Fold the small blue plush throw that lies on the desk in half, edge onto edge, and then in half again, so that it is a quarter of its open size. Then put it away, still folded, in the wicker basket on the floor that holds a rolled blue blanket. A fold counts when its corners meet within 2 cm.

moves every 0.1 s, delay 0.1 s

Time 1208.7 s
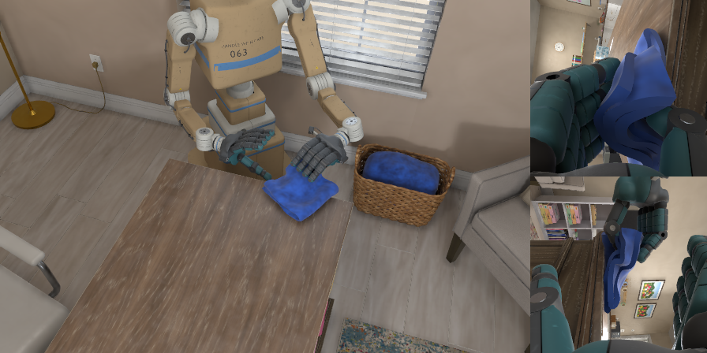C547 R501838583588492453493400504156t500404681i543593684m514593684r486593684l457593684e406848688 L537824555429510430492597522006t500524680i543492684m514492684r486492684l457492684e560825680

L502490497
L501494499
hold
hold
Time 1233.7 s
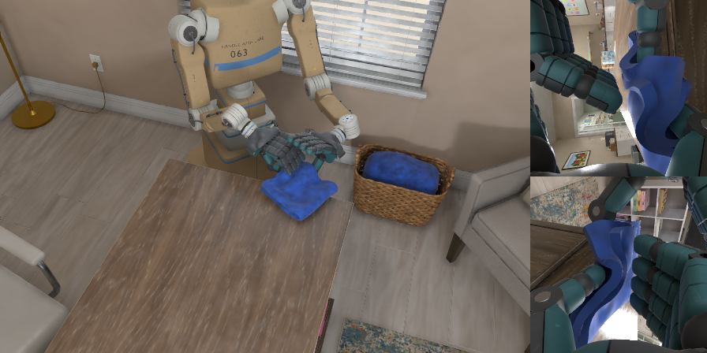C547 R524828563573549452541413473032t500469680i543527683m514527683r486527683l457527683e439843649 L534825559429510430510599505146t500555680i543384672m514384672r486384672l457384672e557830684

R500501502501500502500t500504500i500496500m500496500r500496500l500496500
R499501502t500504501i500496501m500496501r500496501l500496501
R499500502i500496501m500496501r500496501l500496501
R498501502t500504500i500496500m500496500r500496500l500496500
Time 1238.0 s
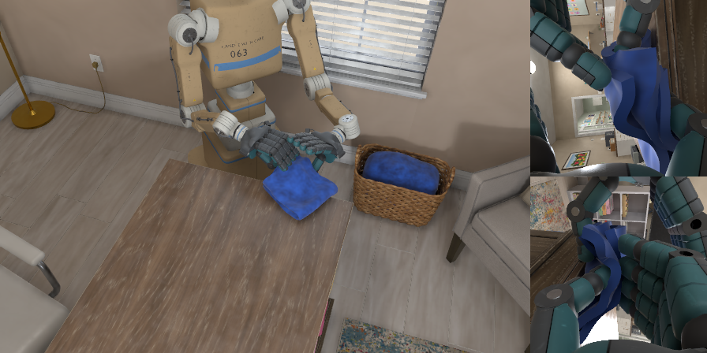C547 R521822565584520449517402490003t500481680i543510684m514510684r486510684l457510684e426847659 L534825559429510430510599505146t500556680i543384672m514384672r486384672l457384672e557830684

R500495502498499496500t500504499
R500494501497499495500i500497499l500497499
R500494501497499495500m500497499r500497499
R500495501497500495500
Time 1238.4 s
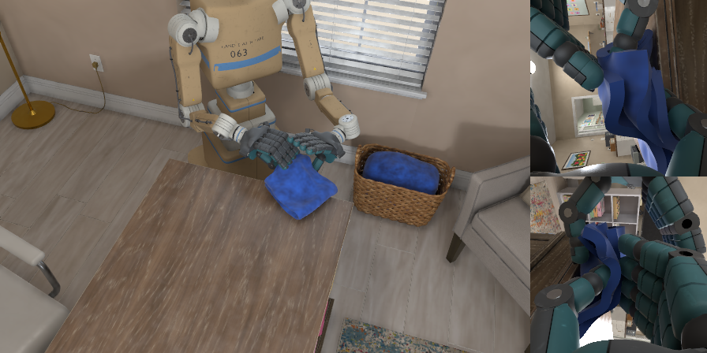C547 R521821565586512450511401494004t500480681i543510684m514510684r486510684l457510684e424848661 L534825559429510430510599505146t500556680i543384672m514384672r486384672l457384672e557830684

R500494501497500495500t500504499
R500495502497499495500
R499495501497499495500
R499496501
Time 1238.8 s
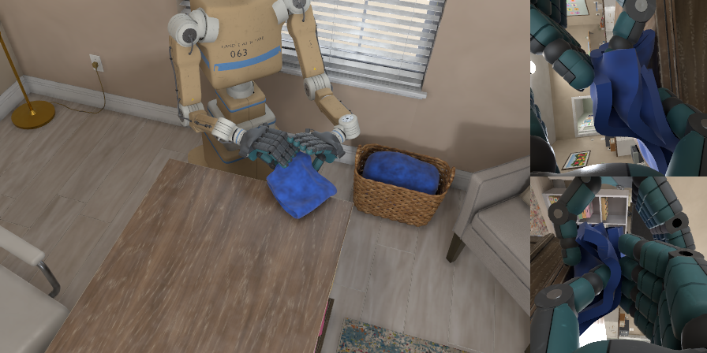C547 R521819565587504450503400498004t500480681i543510684m514510684r486510684l457510684e423848662 L534825559429510430510599505146t500556680i543384672m514384672r486384672l457384672e557830684

R500497501499500499500
hold
hold
R500497502
R500496502t500503499i500500499m500500499r500500499l500500499
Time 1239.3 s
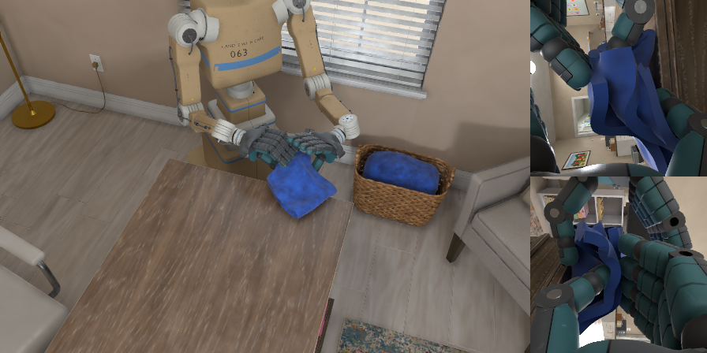C547 R521819565587503450503400499004t500480681i543510684m514510684r486510684l457510684e423848663 L534825559429510430510599505146t500556680i543384672m514384672r486384672l457384672e557830684

R500495501t500499499i500505499m500505499r500505499l500505499
R500495501t500496499i500510499m500510499r500510499l500510499
R500496501m500510499r500510499
R500497501t500496500i500506500m500508500r500507500l500506500
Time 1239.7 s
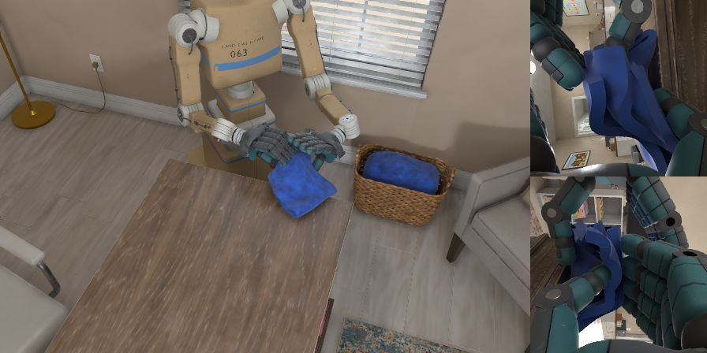C547 R521818565587503450503400499012t500478680i543516683m514516683r486516683l457516683e423848662 L534825559429510430510599505146t500556680i543384672m514384672r486384672l457384672e557830684

Rm500503500r500503500
hold
Rt500499500
Rt500501500
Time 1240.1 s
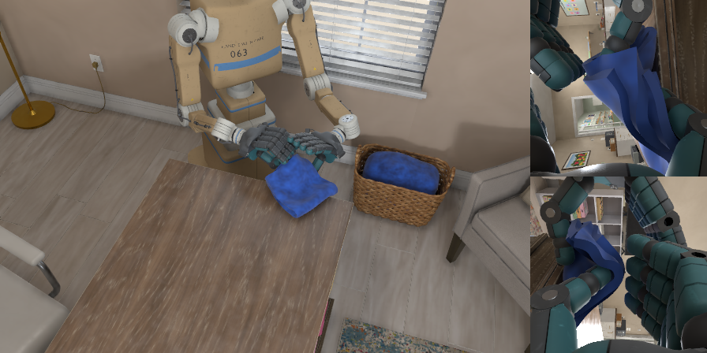C547 R521817565587503450503400499019t500476680i543520683m514520683r486520683l457520683e423848662 L534825559429510430510599505146t500556680i543384672m514384672r486384672l457384672e557830684

Rt500501500
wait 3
R501498501501500502500 L501498499504499504500
R501498501502500504500 L503498497508499508500
R501498501503500505500 L505498497509499510500
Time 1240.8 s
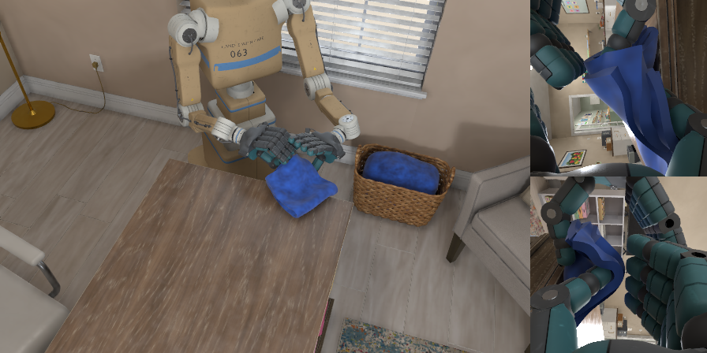C547 R521817565587506450505400497018t500476680i543520683m514520683r486520683l457520683e424848661 L535825558429510430504599511146t500556680i543384672m514384672r486384672l457384672e558829683

R501498501503500506500 L505499498509498510500
R501498501504500508500 L504499498508498508500
R501498501506500510500 L503498498506499506500
R501498500506500511500 L502498500504500503500
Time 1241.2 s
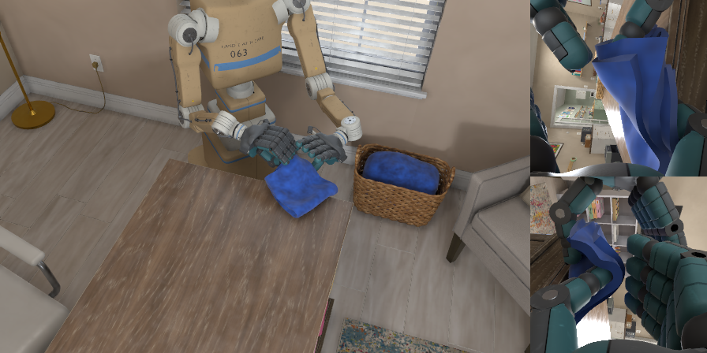C547 R522818565585519451517402490018t500476680i543520683m514520683r486520683l457520683e425846656 L536825556429510430491597523146t500556680i543384672m514384672r486384672l457384672e559827682

R502498500506500511500 L501498501501500501500
R502499500506501512500 L500498502
R501499500506501512500
R502499501506500511500
